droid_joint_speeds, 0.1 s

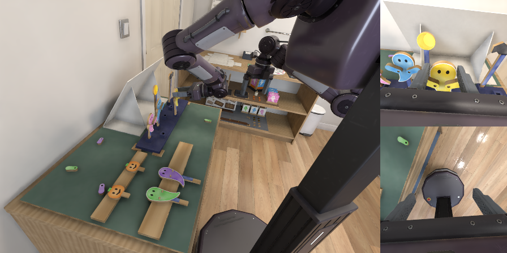R joints 0 1 -32 114 1 -114 32, 375 -37 1039, 0 0 -100, 0 -100 0, 110. L joints 46 34 -90 84 -32 -107 158, 514 293 987, 52 81 -28, 84 -54 1, 51. Torso joints 922. Base. Camera -296 553 1383, 75 -33 -57, -33 -94 11

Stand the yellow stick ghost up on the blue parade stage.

[-0.01, 0.01, 0.00, 0.00, 0.00, 0.02, 0.00, 0.00, 0.30, 0.00, -0.53, -0.36, 0.49, 0.35, -0.20, 0.63, 0.007, 0.000, 0.000, 0.00]
